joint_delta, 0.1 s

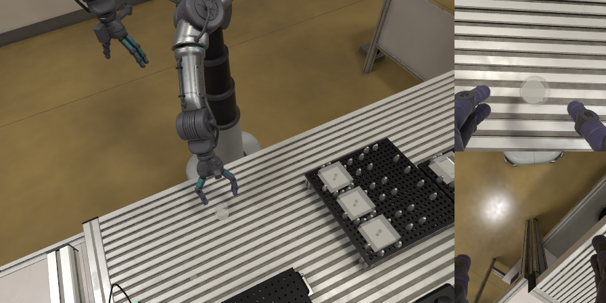R joints 141 3 39 97 -32 -56 -40, 326 -42 257, 0 0 -100, 0 100 0, 83, tips 0 -50 96, 8 49 97, -8 49 97. L joints 89 -19 -43 53 37 -27 125, 492 233 66, 36 33 -87, 67 -74 0, 56, tips 0 33 96, 8 -34 97, -8 -34 97. Torso joints 429. Camera 777 429 679, -52 -29 -80, -36 93 -10

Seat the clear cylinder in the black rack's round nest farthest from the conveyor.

L440540478395485480513490t500492500i500505500m500505500
